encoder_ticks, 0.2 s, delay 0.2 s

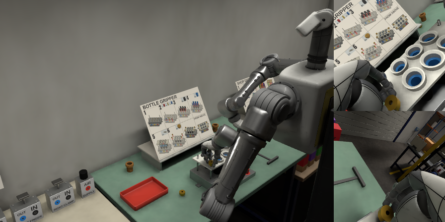R joints 72 38 -96 117 101 -85 -117, 398 -133 149, 0 0 -100, -89 -46 0, 24, tips 15 31 134, 26 71 135, 7 70 134, -11 44 70. L joints 3 33 -55 136 -8 -85 51, 400 125 150, 0 0 -100, -98 22 0, 23, tips 15 -30 134, 26 -70 135, 6 -69 135, -11 -43 71. Torso joints 913. Base. Camera -432 1122 1016, 69 -59 -42, -66 -75 -1
2866,2479,957,3377,3201,1081,712,24,15,31,134,26,71,135,7,70,134,-11,44,70,2083,2424,1425,3597,1962,1079,2628,23,15,-30,134,26,-70,135,6,-69,135,-11,-43,71,913,0,0,2048

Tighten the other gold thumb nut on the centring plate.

2816,2566,1011,3373,3256,1224,934,7,17,47,129,25,62,133,7,65,133,-11,44,66,2191,2607,1395,3610,2263,1329,2362,7,17,-49,129,25,-62,133,6,-61,132,-11,-43,65,914,0,0,2048
